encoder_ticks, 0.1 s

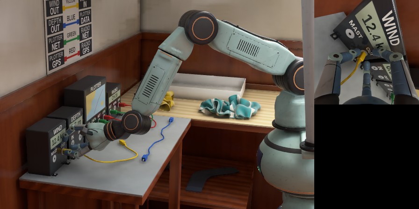R joints -29 52 94 42 -45 36, 665 265 892, 91 -1 -42, 20 -86 46, 33, tips 0 -25 146, 21 12 146, -21 12 146. Torso joints 280. Base. Camera 15 1643 1487, 24 -93 -29, -97 -26 2
1714,2644,3113,2531,1534,2460,33,0,-25,146,21,12,146,-21,12,146,280,0,0,2048

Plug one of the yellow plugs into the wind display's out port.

1693,2616,3123,2638,1528,2408,18,0,-17,143,10,6,142,-11,6,142,280,0,0,2048
